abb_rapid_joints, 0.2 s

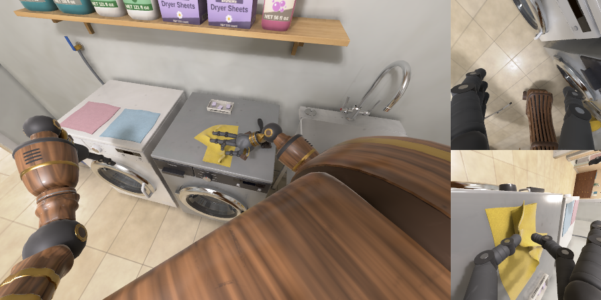R joints -4 39 104 74 -60 -48, 539 -294 52, 50 58 -64, 42 49 77, 16, tips 0 -17 145, 23 102 130, 0 17 147, -23 100 131. L joints 49 0 57 0 -106 90, 699 237 90, 0 0 -100, 0 -100 0, 126, tips 0 76 145, 23 -74 147, 0 -74 147, -23 -74 147. Torso joints 807. Camera 116 -39 675, 54 -32 -78, -51 -86 0
T_ROB_R: MoveAbsJ [-4.3,38.7,103.8,74.1,-59.7,-48.4], vmax, fine, tool0;
T_ROB_R: g_MoveTo 16.0;
T_ROB_R: Set_thumb [0.0,-17.1,145.0];
T_ROB_R: Set_index [23.0,101.7,130.0];
T_ROB_R: Set_middle [0.0,16.6,146.9];
T_ROB_R: Set_ring [-23.0,99.8,131.4];
T_ROB_L: MoveAbsJ [49.2,0.0,56.8,0.0,-106.0,90.0], vmax, fine, tool0;
T_ROB_L: g_MoveTo 126.1;
T_ROB_L: Set_thumb [0.0,75.8,144.9];
T_ROB_L: Set_index [23.0,-74.1,146.5];
T_ROB_L: Set_middle [0.0,-74.1,146.5];
T_ROB_L: Set_ring [-23.0,-74.1,146.5];
Set_torso [807.2];

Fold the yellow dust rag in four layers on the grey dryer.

T_ROB_R: MoveAbsJ [-5.2,41.9,105.9,75.5,-59.0,-46.1], vmax, fine, tool0;
T_ROB_R: g_MoveTo 23.0;
T_ROB_R: Set_thumb [0.0,-21.3,145.0];
T_ROB_R: Set_index [23.0,102.6,129.2];
T_ROB_R: Set_middle [0.0,19.6,146.9];
T_ROB_R: Set_ring [-23.0,102.3,128.9];
